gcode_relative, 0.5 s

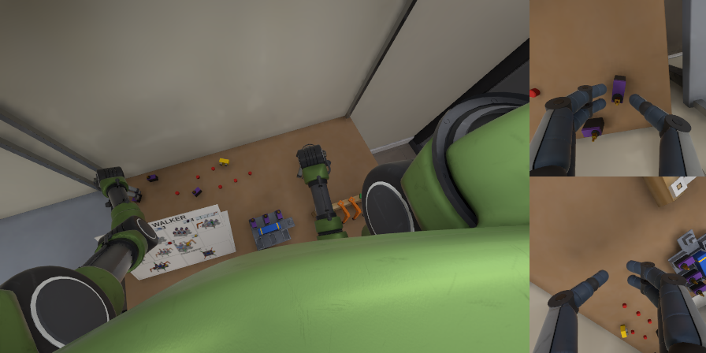R 387 -291 172, -3 3 -100, -82 57 4, 25, tips 0 -22 146, 12 21 147, -12 21 147. L 557 471 66, -2 -5 -100, 37 93 -5, 31, tips 0 25 145, 12 -24 147, -12 -24 147. Base. Camera 88 -17 1006, 36 -12 -93, -32 -95 0

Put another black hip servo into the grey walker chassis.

T1 G91 G1 X0.0 Y0.0 Z0.0 A0.0 B0.0 C0.0 S25.4
T2 G91 G1 X0.5 Y-1.9 Z-28.9 A0.0 B0.0 C-0.9 S26.4
T2 M100 (thumb) 0.0 -3.6 0.1
T2 M100 (index) 0.0 3.7 0.1
T2 M100 (middle) 0.0 3.7 0.1
